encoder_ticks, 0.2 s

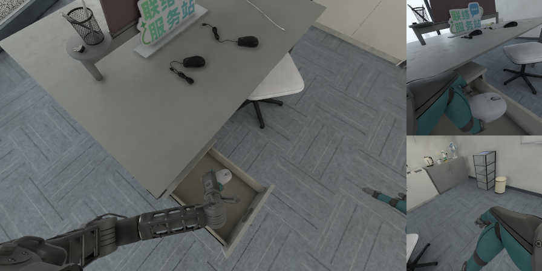R joints -26 33 33 142 22 -89 101, 397 -458 1005, 60 26 -76, 14 -97 -22, 96, tips 15 -12 123, 21 106 124, 4 106 125, -13 107 122. L joints 1 12 -63 100 -36 -84 118, 357 -9 713, 27 -26 -93, -71 -70 -1, 35, tips 15 -12 125, 15 -79 125, 6 -45 63, -10 -43 56. Torso joints 371. Base. Head 16 67. Camera 216 16 1511, 38 11 -92, 28 -96 0
1752,2419,2423,3667,2300,1036,3199,96,15,-12,123,21,106,124,4,106,125,-13,107,122,2058,2188,1333,3184,1636,1097,3390,35,15,-12,125,15,-79,125,6,-45,63,-10,-43,56,371,0,0,2048,2235,2807

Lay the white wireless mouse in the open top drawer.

1751,2419,2423,3666,2300,1037,3198,96,15,-12,123,21,106,124,4,106,125,-13,107,122,2071,2190,1318,3056,1638,1219,3440,20,17,-34,121,17,-59,121,6,-45,63,-11,-42,56,371,0,0,2048,2235,2807
